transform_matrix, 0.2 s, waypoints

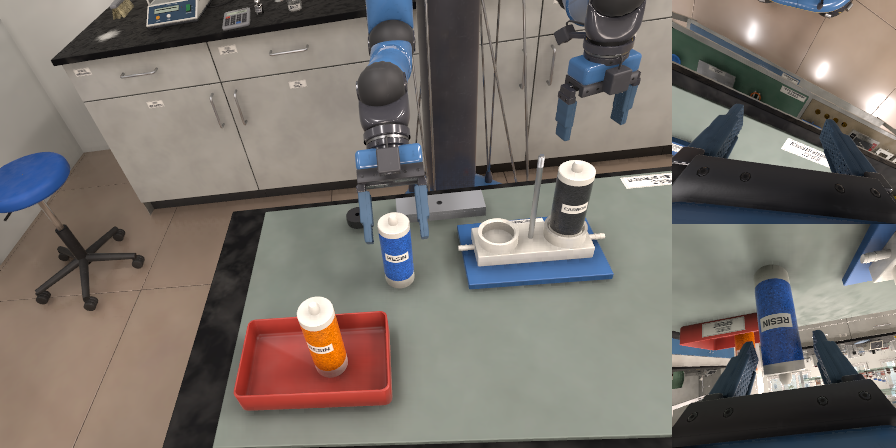R 659 -415 106, 75 -21 -62, 28 96 1, 68. L 519 -12 86, 0 0 -100, 0 100 0, 94. Camera 1149 -540 594, -74 7 -67, 24 96 -17
right matrix: -0.595 0.276 0.755 0.659 0.175 0.961 -0.214 -0.415 -0.785 0.005 -0.620 0.106; gripper: 0.068
left matrix: -1.000 0.000 0.000 0.519 0.000 1.000 0.000 -0.012 0.000 0.000 -1.000 0.086; gripper: 0.094

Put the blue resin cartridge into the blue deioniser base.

right matrix: -0.592 0.269 0.760 0.660 0.165 0.963 -0.212 -0.415 -0.789 0.000 -0.615 0.102
